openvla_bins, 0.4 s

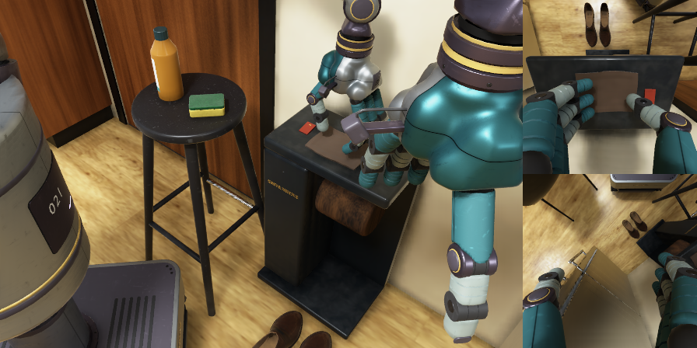R 203 75 557, 1 73 68, -9 -68 73, 202, tips 0 -119 232, 37 116 235, 0 116 235, -37 116 235. L 209 -116 1178, -2 73 68, -76 -45 47, 72, tips 0 52 232, 37 -49 235, 0 -49 234, -37 -49 234. Camera 781, -1 -73 -68

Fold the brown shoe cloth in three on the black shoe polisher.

128 128 128 128 128 128 255 128 128 128 128 128 128 128 128 128 128 128 128 131 134 134 128 127 127 92 128 128 128 128 128 128 128 128 128 128 128 128
